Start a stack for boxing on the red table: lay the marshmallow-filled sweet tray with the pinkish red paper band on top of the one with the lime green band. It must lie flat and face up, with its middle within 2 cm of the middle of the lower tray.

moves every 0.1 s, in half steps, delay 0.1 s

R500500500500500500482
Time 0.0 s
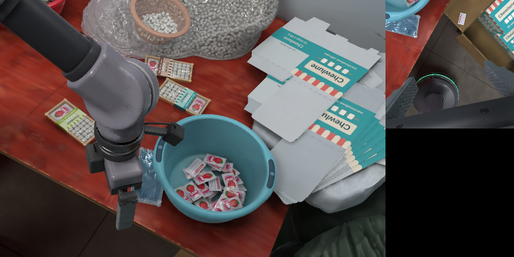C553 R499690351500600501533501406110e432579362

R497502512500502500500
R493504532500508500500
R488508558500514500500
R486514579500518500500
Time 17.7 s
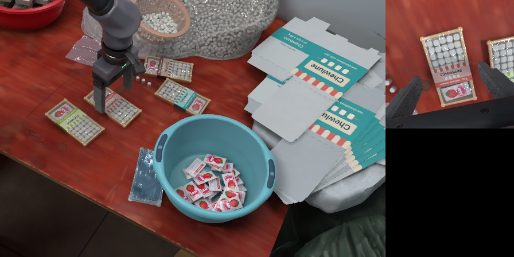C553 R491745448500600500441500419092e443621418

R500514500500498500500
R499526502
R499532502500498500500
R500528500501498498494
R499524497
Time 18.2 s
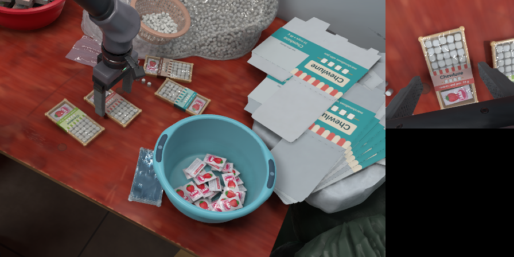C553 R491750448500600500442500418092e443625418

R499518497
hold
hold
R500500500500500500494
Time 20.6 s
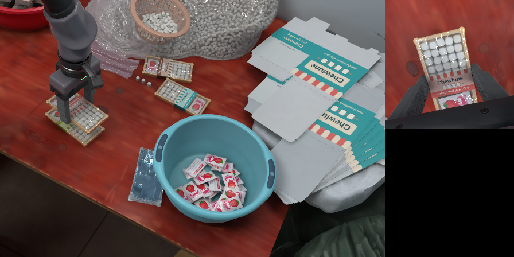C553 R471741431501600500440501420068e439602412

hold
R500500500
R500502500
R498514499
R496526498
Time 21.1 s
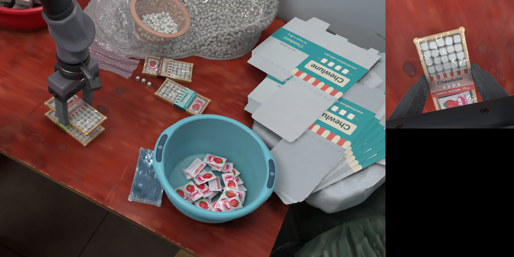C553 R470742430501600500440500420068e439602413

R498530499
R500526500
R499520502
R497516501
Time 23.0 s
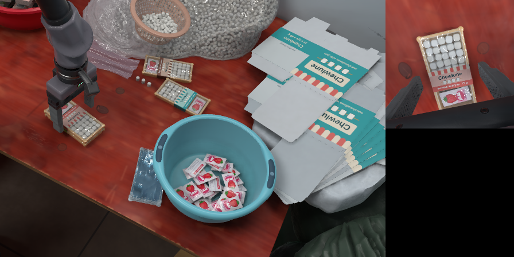C553 R469744431501600500440501420092e439604413

R500424500
R499434502
R500454500
R501474498
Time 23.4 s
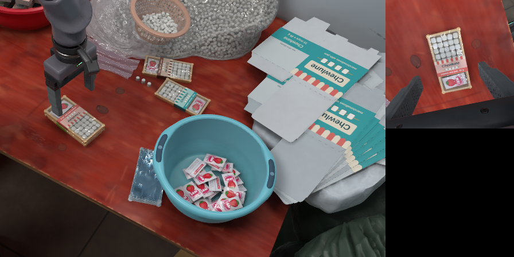C553 R469728431501600501440501420092e433591410

hold
R502498501
hold
hold
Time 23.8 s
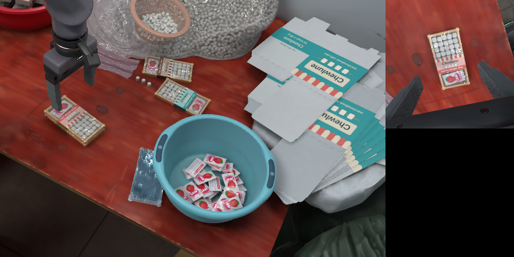C553 R469724431501600500440501420092e432589409

hold
hold
hold
hold
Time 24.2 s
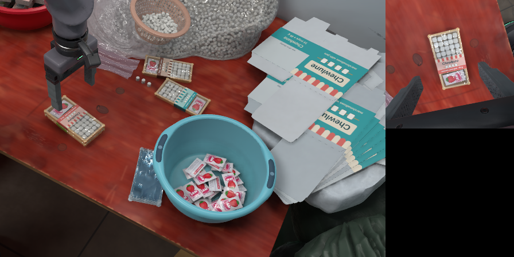C553 R469724431501600500440501420092e432589409

hold
hold
hold
hold
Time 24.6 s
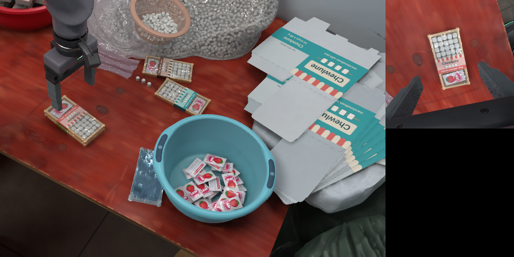C553 R469724431501600500440501420092e432589409

done
